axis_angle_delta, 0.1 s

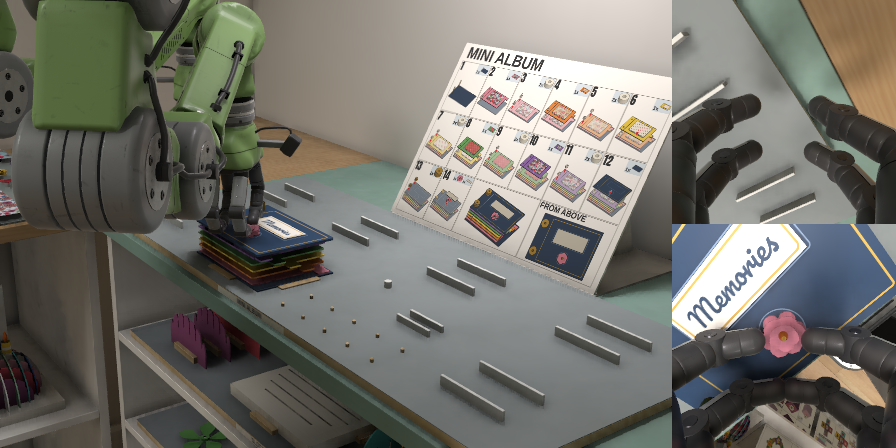R 360 101 865, 1 0 -100, -70 -71 0, 21, tips 19 -18 131, 18 18 131, -18 6 130, -18 -6 130. L 475 419 887, 0 0 -100, 57 82 0, 31, tips 18 23 147, 18 -23 146, -18 -23 146, -18 23 146. Base. Camera -225 -936 1277, 55 77 -32, 81 -58 1

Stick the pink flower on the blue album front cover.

right position: -0.1 0.0 -0.3; rotation: 0.15 0.98 0.13 0.3; gripper: 2.4; thumb: 0.0 -0.2 0.0; index: 0.0 0.2 0.0; middle: 0.0 0.2 0.0; ring: 0.0 -0.2 0.0
left position: 0.0 0.0 0.0; gripper: 3.1; index: 0.0 -0.1 -0.1; middle: 0.0 0.0 0.0; ring: 0.0 0.0 0.0
base: 0.0 0.0 0.0
